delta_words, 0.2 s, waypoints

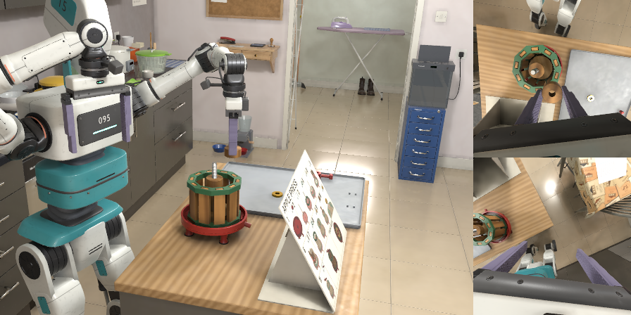R -323 419 1199, 0 100 0, -77 0 -63, 128. L -1 537 1507, 0 100 1, -2 -1 100, 51. Base. Camera 1679, 1 35 94, 100 -2 0

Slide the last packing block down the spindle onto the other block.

R right 0 ccw 1 L left 53 up 7 near 43 ccw 9 close 10 B500500500
